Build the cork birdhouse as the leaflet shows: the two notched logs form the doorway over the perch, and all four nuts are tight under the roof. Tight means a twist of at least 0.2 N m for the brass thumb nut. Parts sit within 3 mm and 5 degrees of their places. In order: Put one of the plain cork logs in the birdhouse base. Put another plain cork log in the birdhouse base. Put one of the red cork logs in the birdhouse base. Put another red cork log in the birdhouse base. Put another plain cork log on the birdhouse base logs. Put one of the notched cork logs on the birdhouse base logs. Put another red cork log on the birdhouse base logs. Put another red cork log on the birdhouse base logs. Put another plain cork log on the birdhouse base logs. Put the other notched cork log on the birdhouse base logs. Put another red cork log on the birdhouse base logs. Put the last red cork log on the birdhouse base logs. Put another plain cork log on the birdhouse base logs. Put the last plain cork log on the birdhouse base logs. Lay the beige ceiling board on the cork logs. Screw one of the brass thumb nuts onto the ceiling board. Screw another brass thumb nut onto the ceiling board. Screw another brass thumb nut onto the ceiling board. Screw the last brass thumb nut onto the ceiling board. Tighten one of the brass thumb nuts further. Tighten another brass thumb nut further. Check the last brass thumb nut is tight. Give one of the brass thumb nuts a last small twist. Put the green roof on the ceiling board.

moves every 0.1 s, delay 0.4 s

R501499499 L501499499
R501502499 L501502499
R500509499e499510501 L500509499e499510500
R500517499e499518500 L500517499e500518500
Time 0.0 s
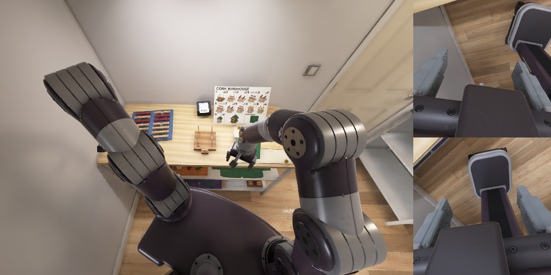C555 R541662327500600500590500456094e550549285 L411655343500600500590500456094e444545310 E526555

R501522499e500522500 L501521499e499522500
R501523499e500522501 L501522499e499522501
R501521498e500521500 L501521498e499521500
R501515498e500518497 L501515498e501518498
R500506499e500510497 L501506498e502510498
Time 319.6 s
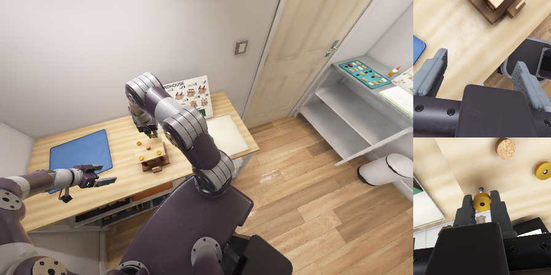C559 R426684365500600499402500482025e460574334 L386672306528588539581500442094e406571252 E448559

R500503500
R501503499
R501503499
R501502499
R501502498
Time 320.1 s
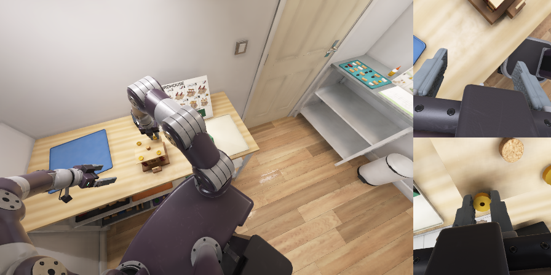C559 R426689365500600499402500482025e459578335 L386672306528588539581500442094e406571252 E448559

hold
hold
hold
R501501499
R502502499500504500500
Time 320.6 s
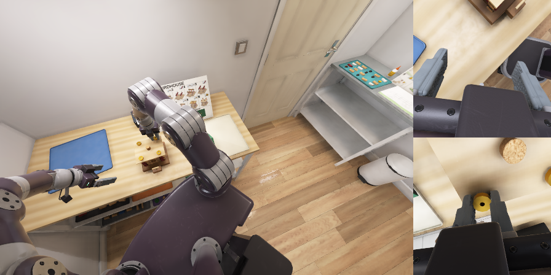C559 R427691365500600500402500482025e459579335 L386672306528588539581500442094e406571252 E448559

R502501499500525500500
R502499499500547500500
R502499498500556500500
R502499498500558500500
R502499498500558500500
R502499498500558500500
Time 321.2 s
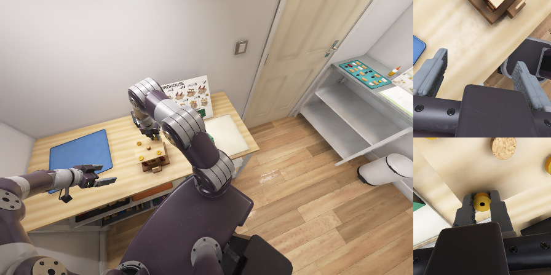C559 R427691366500600500402500519025e459579336 L386672306528588539581500442094e406571252 E448559

R502499498500558500500
R501499498500558500500
R501499498500557500500
R500500498500558500500
R500500498500558500500
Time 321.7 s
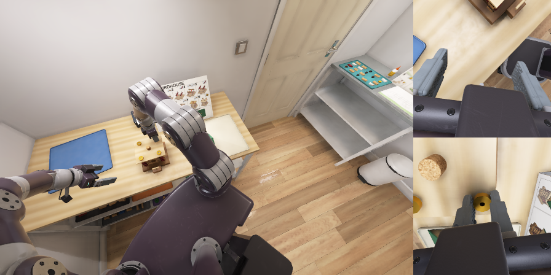C559 R427691365500600500476500597025e459579335 L386672306528588539581500442094e406571252 E448559

R500499498500558500500
R500499498500558500500
R500499498500557500500
R500499498500558500500
R499499499500558500500
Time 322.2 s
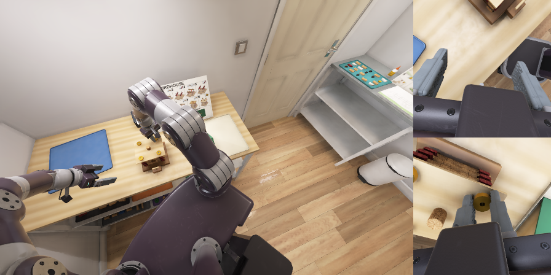C559 R427691365500600500577500564025e459579335 L386672306528588539581500442094e406571252 E448559

R499499499500558500500
R499499499500558501500
R499499499500558501500
R499499500500557500500
R500499500500558500500
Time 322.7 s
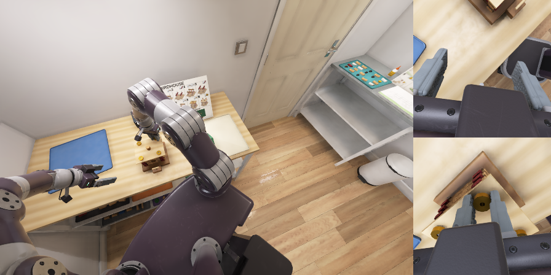C559 R426691365501600500591500459025e458579335 L386672306528588539581500442094e405571252 E448559

R500499500500555500516
R500499500501533500500
R500499500501510501500
hold
R501499499500496500500
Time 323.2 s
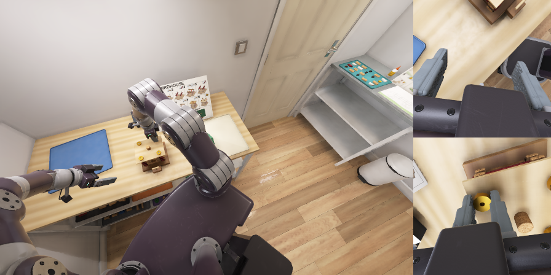C559 R426691366501600499505499400040e458580336 L386672306528588539581500442094e406571252 E448559

R501499499500475500500
R500499499500453500500
R501499499500444500500
R501499499500442500500
R502498499500442500500
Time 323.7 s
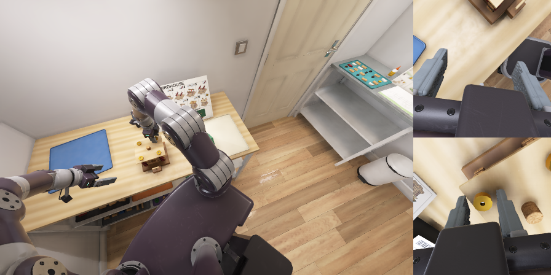C559 R426691366500600500503500400041e458580336 L386672306528588539581500442094e406571252 E448559

R502498499500442500500
R501499499500442500500
R501500499500443500500
R501499499500442500500
R501499499500441500500
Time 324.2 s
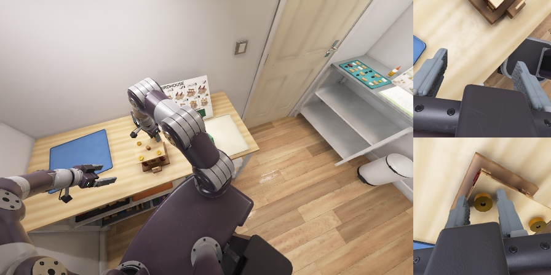C559 R427691366500600500594500467041e459579335 L386672306528588539581500442094e406571252 E448559

R500499499500442500500
R500500499500443500500
R501499499500442500500
R501499499500443500500
R501499499500442500500
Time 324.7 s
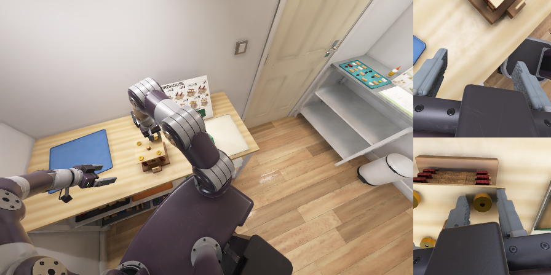C559 R427691365500600500571500571041e459579336 L386672306528588539581500442094e406571252 E448559

R501499499501442500500
R501499500501442500500
R501499500500442500500
R500499499500443500500
R500499499500442500500
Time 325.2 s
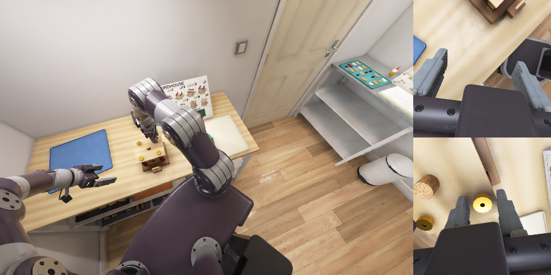C559 R427691365500600500467500595041e459579336 L386672306528588539581500442094e406571252 E448559

R501499499500442500500
R501499499500447500500
R501499499500467500500
hold
hold
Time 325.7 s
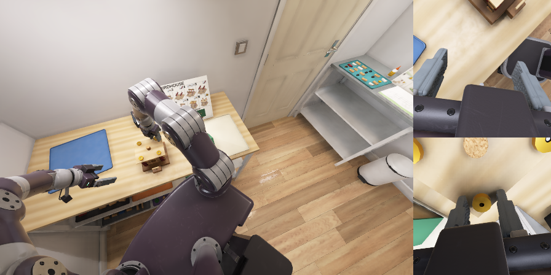C559 R427691366500600499402500522041e458580336 L386672306528588539581500442094e406571252 E448559

hold
hold
hold
R501499500
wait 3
R501499498500500501480
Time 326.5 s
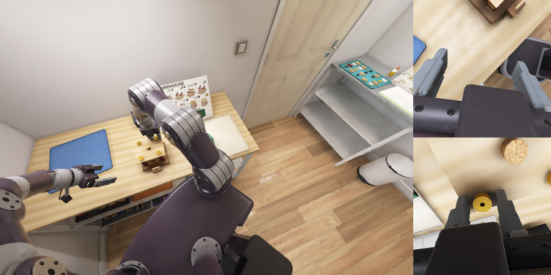C559 R427691366501600500402500482041e458580336 L386672306528588539581500442094e406571252 E448559

R501499497500504501500
R501499498500525500500
R502499498500547500493
R502499498500556500500
R502499498500558499500
R501499498500558499500
R501498499500558500500
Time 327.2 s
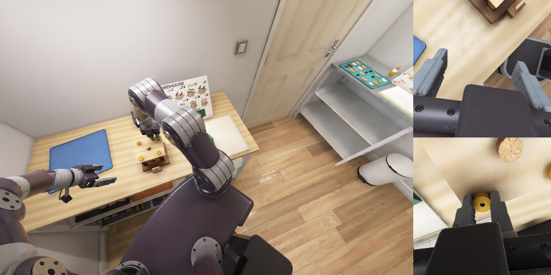C559 R427692365500600500400500509025e459579335 L386672306528588539581500442094e406571252 E448559

R501499499500558500500
R501499499500557500500
R501499499500557500500
R501499498500558500500
R501499498500559500500
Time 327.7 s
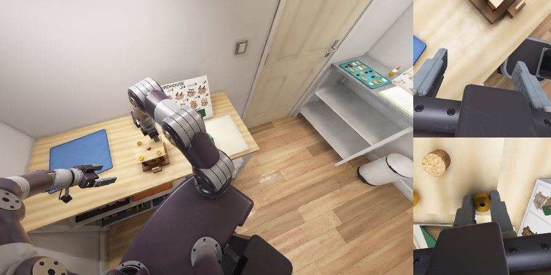C559 R427692365500600500465500594025e459579335 L386672306528588539581500442094e406571252 E448559

R501498499500558500500
R501498499500557500500
R501498499500558500500
R501498499500558500500
R501499499500559500500
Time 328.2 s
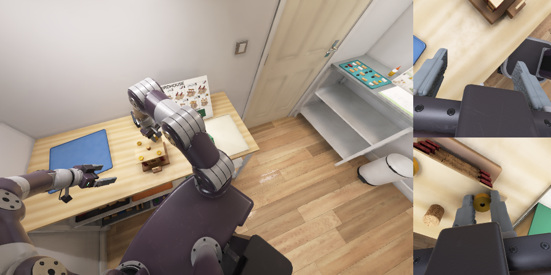C559 R427692365500600500569500573025e459579335 L386672306528588539581500442094e406571252 E448559

R501499499500558500500
R500499499500558500500
R500499499500558500500
R501499499500559500500
R501499499500558500500
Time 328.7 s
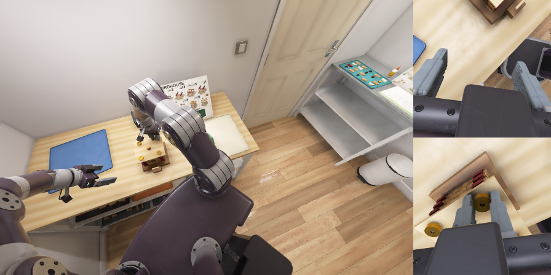C559 R427692365500600500595500469025e459579336 L386672306528588539581500442094e406571252 E448559

R501499498500553500515
R501499498500533500500
R501499499500512500500
hold
R500499499501495500500
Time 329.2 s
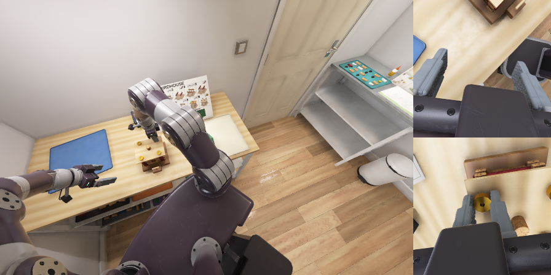C559 R427692365500600500515500401030e459579336 L386672306528588539581500442094e406571252 E448559

R500499499501474500500
R501499499500453500500
R501499499500444500500
R501499500500442500500
R501499500500441500500
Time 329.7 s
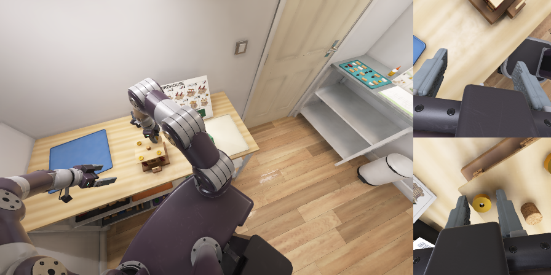C559 R427692365500600500503500400040e458579335 L386672306528588539581500442094e406571252 E448559

R501499499500441500500
R501499499500443500500
R500499499500442500500
R500499499500442500500
R501499499500442500500
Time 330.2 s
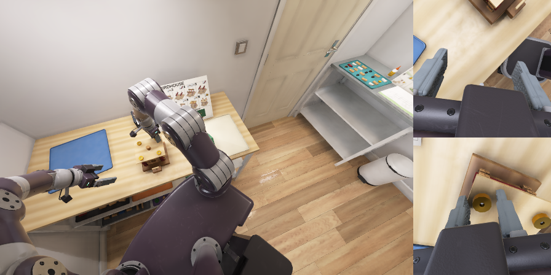C559 R427692365500600500585500447040e458579336 L386672306528588539581500442094e406571252 E448559

R501499499500442500500
R501499499500442500500
R501498499500443500500
R501498499500442500500
R500499499501442500500
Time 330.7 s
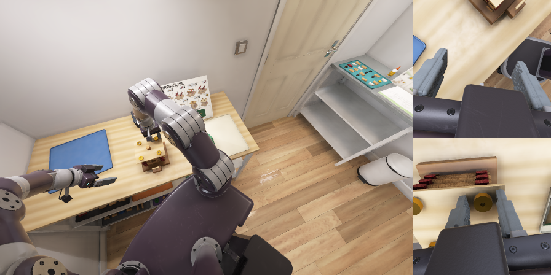C559 R427692365500600500578500562040e459579336 L386672306528588539581500442094e406571252 E448559

R500499499501442500500
R501499499500442500500
R501499499500443500500
R501499500500442500500
R501499499500442500500
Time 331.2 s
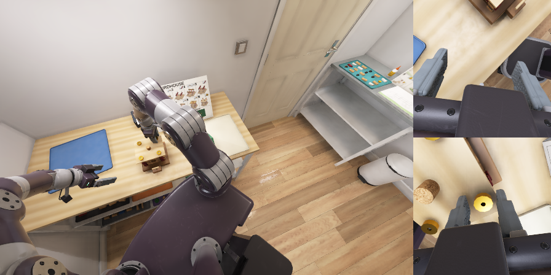C559 R427692365500600500478500597040e459579335 L386672306528588539581500442094e406571252 E448559

R501499499500443500500
R501499499501446500500
R501499499500467500500
hold
R500499499500499501500
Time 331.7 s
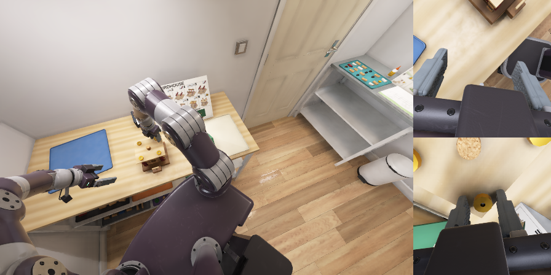C559 R427692365500600499402500522040e459579336 L386672306528588539581500442094e406571252 E448559

hold
R501499499
R501499499500501500481
R501499500
R502499500
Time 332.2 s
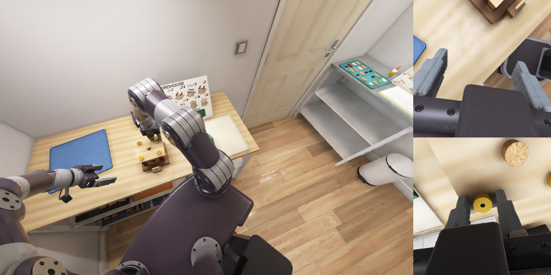C559 R427692365500600499402500481040e459579336 L386672306528588539581500442094e406571252 E448559

R502499500501500500493
R502499500501504500500
R502499500500525500500
R502499500500547500500
R502499500500556500500
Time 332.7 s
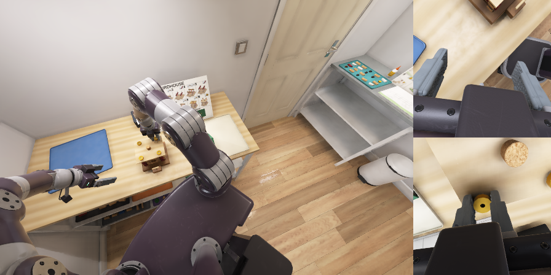C559 R427692365500600500402500482025e459579336 L386672306528588539581500442094e406571253 E448559

R501499500500557500500
R501500500500558499500
R501500500500558500500
R502500499500558500500
R502500499500559500500
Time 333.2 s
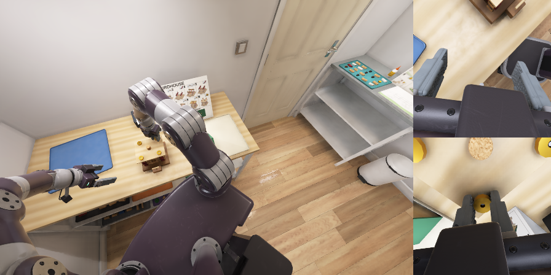C559 R427692365499600500414500551025e459579336 L386672306528588539581500442094e406571252 E448559

R502500499499558500500
R502500498499558500500
R502500498500558500500
R501499497500558500500
R501500497499558500500
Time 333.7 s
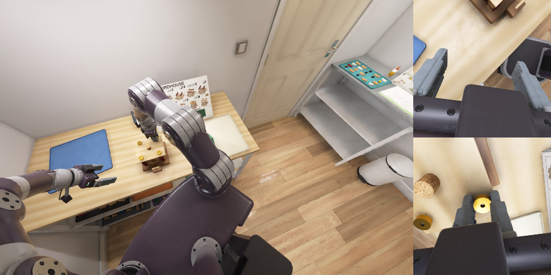C559 R427692365500600500509500600025e459579336 L386672306528588539581500442094e406571252 E448559

R501500497499558500500
R501500497500558500500
R500500497500558500500
R500500497500558500500
R500500497500558501500
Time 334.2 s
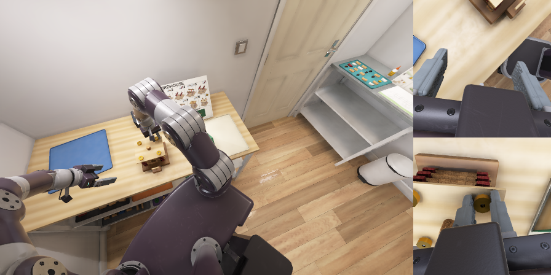C559 R427692365500600500593500536025e458579335 L386672306528588539581500442094e405571252 E448559

R499500497500558501500
R499500497500558501500
R499500497500558501500
R499501498500554500515
R499500498500533500500
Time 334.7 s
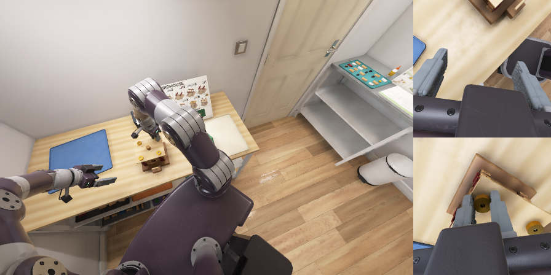C559 R427692366500600500573500431025e458579335 L386672306528588539581500442094e405571252 E448559

R499500499500511501500
R501499499
R502499499500495500500
R501498499500474500500
R500498499500453500500
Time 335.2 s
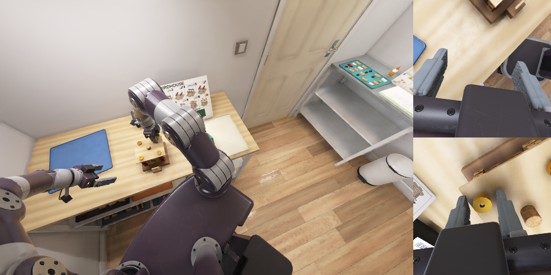C559 R427692365501600500496500400040e459580336 L386672306528588539581500442094e406571252 E448559

R500499499500444500500
R500499499500442500500
R500499499500442500500
R500499499500443500500
R501499499500442500500
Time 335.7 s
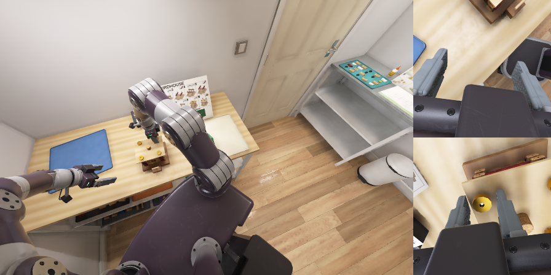C559 R427692365500600500543500410040e458580336 L386672306528588539581500442094e406571252 E448559

R501499500500442500500
R500499500500443500500
R500499499500442500500
R501499498500442500500
R501499499500442500500
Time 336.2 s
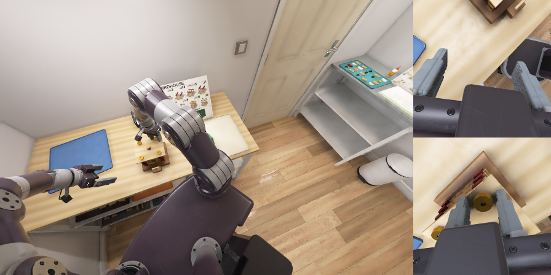C559 R427692365500600500600500500040e459579336 L386672306528588539581500442094e406571252 E448559

R501499499500442500500
R501499499500442500500
R501499499500441500500
R501499499500442500500
R501499499500442500500
